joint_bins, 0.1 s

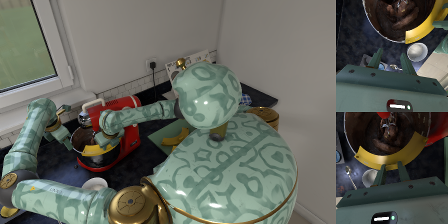R joints 79 -8 -81 74 86 -109 -72, 497 114 195, 40 3 -91, 9 -100 0, 31. L joints 86 41 -76 75 120 -106 -9, 571 263 242, 12 -15 -98, -96 -25 -8, 50. Torso joints 461. Base. Camera -191 335 899, 62 -50 -61, -63 -78 0

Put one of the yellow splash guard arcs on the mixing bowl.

128 128 128 128 128 128 128 102 128 128 128 128 128 128 128 116 128 128 128 128
